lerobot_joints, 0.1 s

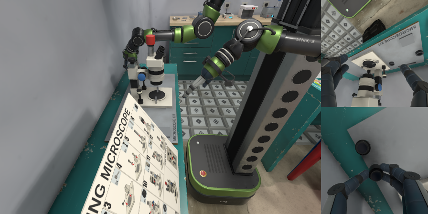R joints -5 18 72 -19 -54 -149, 639 -202 846, 0 0 -100, -94 33 0, 20, tips 0 -18 144, 12 19 146, -12 20 146. L joints -26 -48 141 -38 -61 -83, 294 167 962, 39 -31 -87, 63 77 0, 109, tips 0 64 145, 12 -63 147, -12 -63 147. Torso joints 714. Base. Camera 394 696 1279, 6 -78 -62, -100 -6 -2
{"right_j1.pos": -4.9, "right_j2.pos": 17.7, "right_j3.pos": 71.9, "right_j4.pos": -19.1, "right_j5.pos": -53.6, "right_j6.pos": -149.3, "right_grip.pos": 16, "right_thumb_x.pos": 0.0, "right_thumb_y.pos": -17.7, "right_thumb_z.pos": 144.1, "right_index_x.pos": 11.5, "right_index_y.pos": 19.4, "right_index_z.pos": 146.3, "right_middle_x.pos": -11.5, "right_middle_y.pos": 19.8, "right_middle_z.pos": 146.2, "left_j1.pos": -25.7, "left_j2.pos": -48.0, "left_j3.pos": 140.8, "left_j4.pos": -38.1, "left_j5.pos": -60.7, "left_j6.pos": -83.0, "left_grip.pos": 87, "left_thumb_x.pos": 0.0, "left_thumb_y.pos": 63.5, "left_thumb_z.pos": 145.4, "left_index_x.pos": 11.5, "left_index_y.pos": -63.0, "left_index_z.pos": 147.0, "left_middle_x.pos": -11.5, "left_middle_y.pos": -62.8, "left_middle_z.pos": 147.0, "t1.pos": 714.0, "forward.pos": 0.0, "left.pos": 0.0, "turn_left.pos": 0.0}

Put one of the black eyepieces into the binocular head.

{"right_j1.pos": -7.7, "right_j2.pos": 13.0, "right_j3.pos": 85.9, "right_j4.pos": -21.2, "right_j5.pos": -60.4, "right_j6.pos": -148.9, "right_grip.pos": 4, "right_thumb_x.pos": 0.0, "right_thumb_y.pos": 0.9, "right_thumb_z.pos": 136.4, "right_index_x.pos": 11.5, "right_index_y.pos": 2.6, "right_index_z.pos": 140.3, "right_middle_x.pos": -11.5, "right_middle_y.pos": 2.9, "right_middle_z.pos": 140.2, "left_j1.pos": -25.8, "left_j2.pos": -48.1, "left_j3.pos": 140.8, "left_j4.pos": -38.1, "left_j5.pos": -60.7, "left_j6.pos": -82.9, "left_grip.pos": 87, "left_thumb_x.pos": 0.0, "left_thumb_y.pos": 63.8, "left_thumb_z.pos": 145.3, "left_index_x.pos": 11.5, "left_index_y.pos": -63.3, "left_index_z.pos": 146.9, "left_middle_x.pos": -11.5, "left_middle_y.pos": -63.1, "left_middle_z.pos": 146.9, "t1.pos": 714.0, "forward.pos": 0.1, "left.pos": -0.2, "turn_left.pos": 0.0}
